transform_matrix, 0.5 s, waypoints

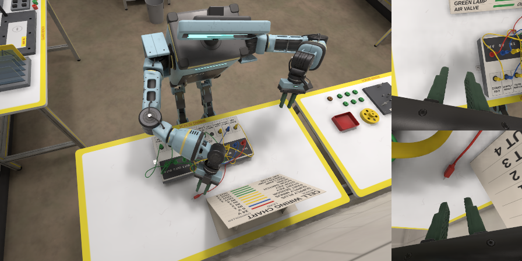R 695 -212 103, 44 -39 -81, 63 78 -3, 26. L 474 266 282, 40 -15 -90, -35 -94 0, 28. Base. Camera 851 -360 1056, -42 20 -88, 31 95 7
right matrix: -0.642 0.628 0.440 0.695 0.493 0.777 -0.391 -0.212 -0.587 -0.034 -0.809 0.103; gripper: 0.026
left matrix: 0.848 -0.345 0.401 0.474 -0.311 -0.939 -0.149 0.266 0.428 0.001 -0.904 0.282; gripper: 0.028
base: 0.000 0.000 0.000

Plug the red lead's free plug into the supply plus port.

right matrix: -0.449 0.826 0.342 0.693 0.638 0.564 -0.525 -0.208 -0.626 -0.018 -0.780 0.095
